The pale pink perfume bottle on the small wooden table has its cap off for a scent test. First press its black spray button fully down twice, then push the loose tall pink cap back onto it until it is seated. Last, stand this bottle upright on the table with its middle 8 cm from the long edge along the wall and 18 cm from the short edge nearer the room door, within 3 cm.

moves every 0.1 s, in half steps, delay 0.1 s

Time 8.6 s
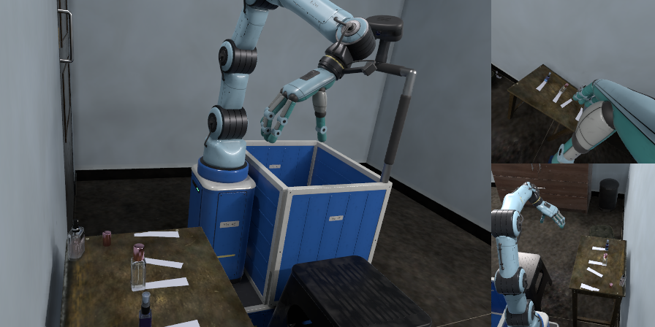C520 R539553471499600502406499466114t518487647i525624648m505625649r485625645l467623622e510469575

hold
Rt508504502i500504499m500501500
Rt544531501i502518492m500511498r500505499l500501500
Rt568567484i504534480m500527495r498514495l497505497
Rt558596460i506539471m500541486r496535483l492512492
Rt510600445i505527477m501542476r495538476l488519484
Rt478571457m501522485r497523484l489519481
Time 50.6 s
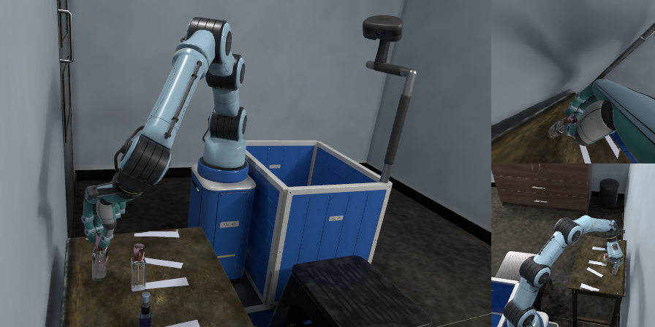C520 R433617440496600502429496570011t518542647i528570648m507571648r488551567l474550561e476509516

Rt501506498i499497499m500497499
Rt500499500i500501500m500501500
hold
Rm500501500
Rt500500499i500501500m500501500
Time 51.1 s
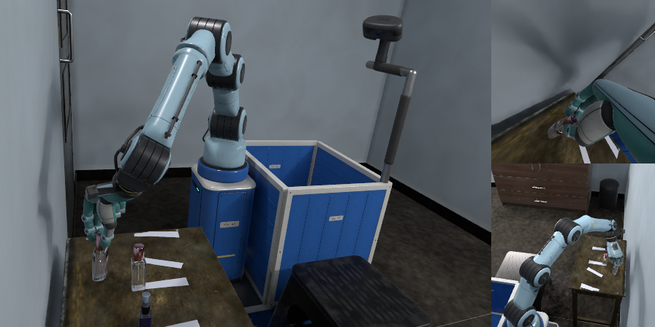C520 R433617440496600503429495570015t518539647i528572649m507572649r488551567l474550561e476509516

Rt500498500i500503500m500503500
Rt500493500i500508500m500508500r500499502l500499502
Rt500488501i500512500m500511500r500499504l501497504
Rt500487501i500512500m501511500r500499504l501498506
Rm501508500r500498507l501499504
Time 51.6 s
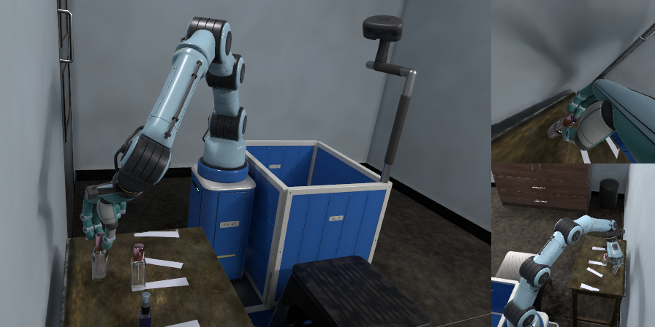C520 R433617440496600503429495570034t518530648i528582649m507582649r488550570l474547564e476509516

hold
Rm500501500r500501504l500500502
Rr500500503l500500502
Rl500500502
R500496500l500500502
R500490500r500500501
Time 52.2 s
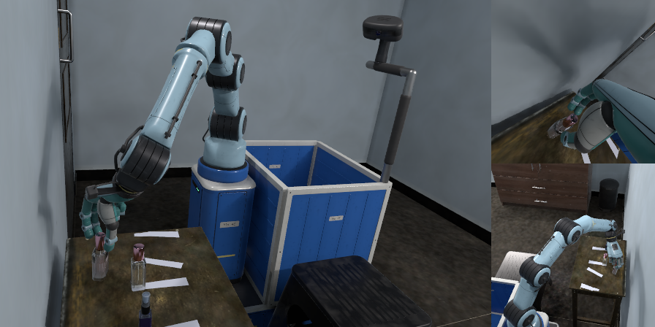C520 R433617440496600503429495570046t517524648i528587649m507588649r488548577l474547569e476509516

R501482502r500500501l501500502
R501474502
R501466502
R502458504t500498500i500502500m500502500
R501452506t500495500i500505500m500506500
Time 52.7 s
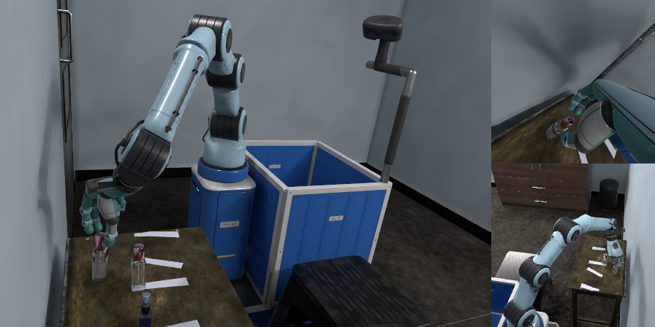C520 R433614440496600502429496570046t517524648i528587649m507587649r488548579l475547571e477507517

R502448508t500491500i500508500m500509500
R502446510t501489500i500510500m500510500
R504446514t501489500i500511500m500510500
R507444519t500489500i500511500m500510500
R508444523t500489500i500511500m500511500
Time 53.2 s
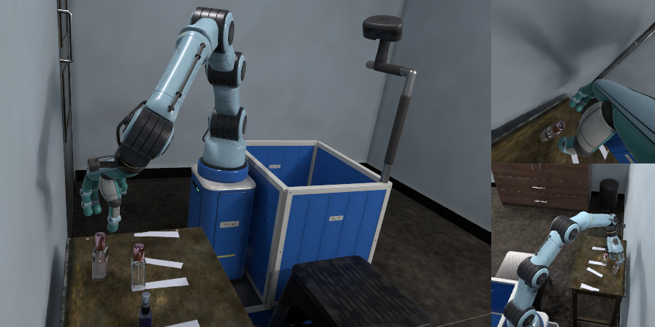C520 R434603442496600502429496570070t518512648i529600649m508600649r488548579l475547571e477502521

R511448528t500489500i500511500m500511500
R511450534t500492500m500508500
R513454543
R516456550
R520462557
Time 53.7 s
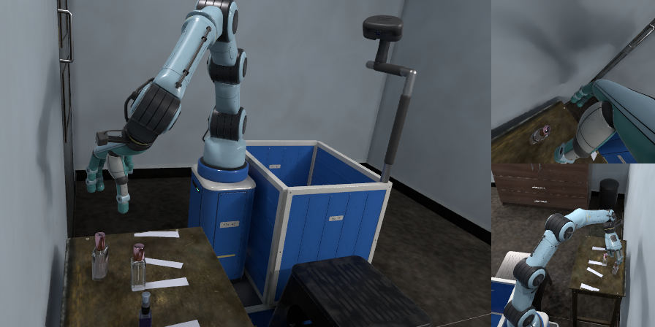C520 R436593448496600502429496570099t518497648i529614649m508614649r488548579l475547571e479495529

R522464563
R522470567
R524474571
R524480572
R525482574
